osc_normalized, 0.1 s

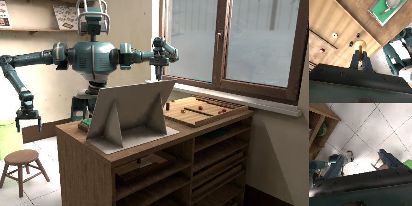R 281 -380 684, 0 0 -100, 0 -100 0, 110. L 301 404 1003, 0 0 -100, -46 -89 0, 11. Base. Camera 1866 144 1244, -96 14 -25, 15 99 2

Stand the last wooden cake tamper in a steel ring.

[0.000, 0.000, 0.000, 0.000, 0.000, 0.000, -1.00, 0.085, -0.109, 0.014, 0.000, 0.001, -0.079, 0.87, 0.000, 0.000, 0.000]
